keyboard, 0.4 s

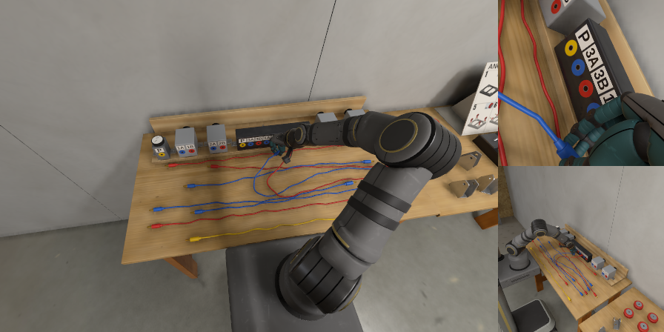R 111 655 527, 8 99 8, -65 -1 76, 9, tips 12 28 105, 21 49 106, 7 48 105. Base. Head -9 55. Camera 1553, 0 82 58, 100 0 0

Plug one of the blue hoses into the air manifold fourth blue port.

> d7 r21 w1 q22 x9
